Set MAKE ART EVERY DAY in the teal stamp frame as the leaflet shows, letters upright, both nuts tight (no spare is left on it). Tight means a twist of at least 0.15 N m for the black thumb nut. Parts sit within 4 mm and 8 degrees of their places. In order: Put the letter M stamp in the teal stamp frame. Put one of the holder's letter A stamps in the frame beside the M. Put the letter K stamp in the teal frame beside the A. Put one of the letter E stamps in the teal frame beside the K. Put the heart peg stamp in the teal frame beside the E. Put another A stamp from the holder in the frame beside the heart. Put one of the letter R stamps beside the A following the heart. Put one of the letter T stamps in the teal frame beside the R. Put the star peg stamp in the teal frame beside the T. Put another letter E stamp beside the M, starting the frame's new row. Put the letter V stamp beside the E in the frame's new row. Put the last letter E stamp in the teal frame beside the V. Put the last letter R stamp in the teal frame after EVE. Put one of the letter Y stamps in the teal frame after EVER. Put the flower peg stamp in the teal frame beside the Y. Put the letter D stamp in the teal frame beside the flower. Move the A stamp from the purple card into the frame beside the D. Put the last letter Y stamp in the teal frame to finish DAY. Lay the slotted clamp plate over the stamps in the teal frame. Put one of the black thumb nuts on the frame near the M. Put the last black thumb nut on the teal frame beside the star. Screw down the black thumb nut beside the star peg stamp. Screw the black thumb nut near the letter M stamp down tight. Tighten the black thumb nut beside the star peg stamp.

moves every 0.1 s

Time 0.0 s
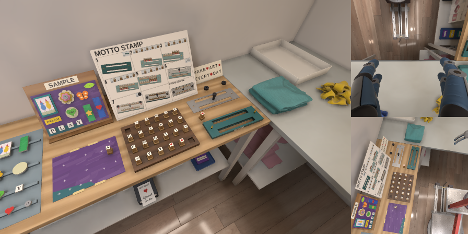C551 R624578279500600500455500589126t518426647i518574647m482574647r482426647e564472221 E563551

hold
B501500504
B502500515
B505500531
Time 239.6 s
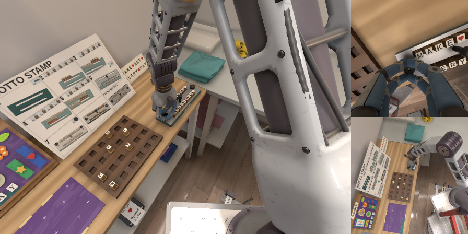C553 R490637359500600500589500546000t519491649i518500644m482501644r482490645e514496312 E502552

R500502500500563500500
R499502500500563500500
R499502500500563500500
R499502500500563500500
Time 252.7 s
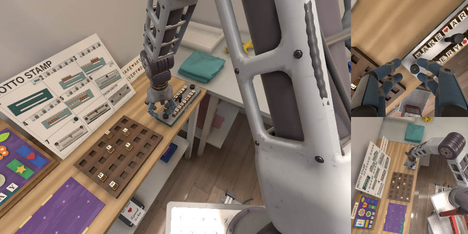C553 R485632361496599510594500533033t519475646i518524646m482525646r482476647e514492308 E502552

R497500498503468501500
R498499498502473502500
R498499498502474502500
R498500498502474502500
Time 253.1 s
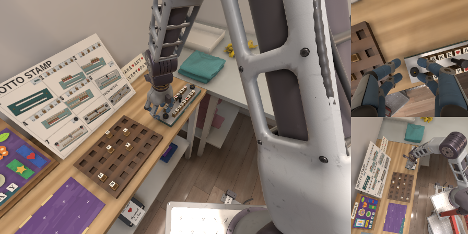C553 R484632360490599510572500570034t519475646i518524646m482525646r482475646e515491307 E502552

R499500497501474502500
R499499497501474502500
R499499497501473502500
R499499497501473502500
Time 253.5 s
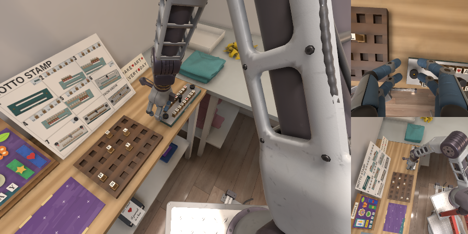C553 R483631359484598507541500591034t519475646i518524646m482525646r482475646e517491308 E502552

R500500497500474502500
R501500497500474503500
R501500498500472503500
R502499497500463503500
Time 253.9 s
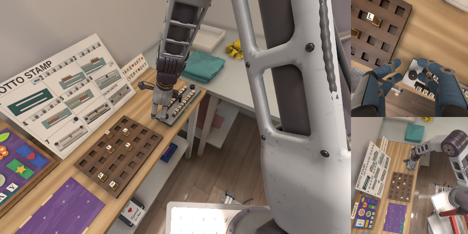C553 R483631357479598500503500600034t519475646i518524646m482525646r482475646e519491309 E502552

R502500496499453504500
R503500496498448505500
R504500497498448504500
R505499498497448504500
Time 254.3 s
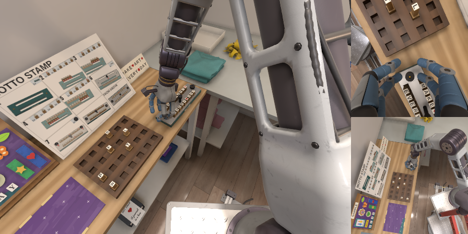C553 R484631355479596483438500578034t519475646i518524646m482525646r482475646e520495314 E502552

R505500498496447503500
R506501499496447502500
R506501500496447501500
R506500501495448500500
